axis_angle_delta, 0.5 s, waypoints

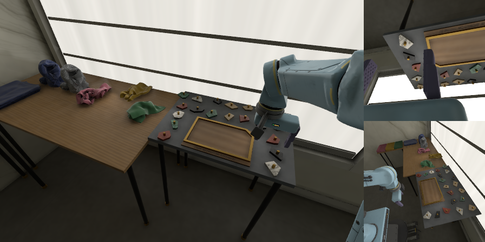R 461 148 1125, 0 0 -100, 0 100 0, 72. Base. Head 22 40. Camera 18 217 1503, 71 29 -64, 38 -92 0

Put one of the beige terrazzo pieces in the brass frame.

position: 0.0 0.0 0.0
base: 5.1 -0.1 11.4
